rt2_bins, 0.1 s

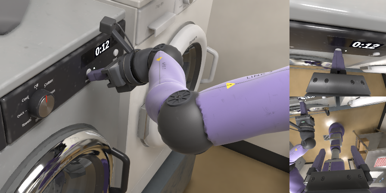R 367 -77 1304, 0 0 -100, 0 -100 0, 68. L 493 70 1099, 87 -1 -50, -1 -100 0, 0. Camera 105 646 1548, 34 -74 -58, -87 -48 9

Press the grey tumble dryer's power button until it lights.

0 129 128 128 128 128 128 0 129 128 128 128 128 128 254
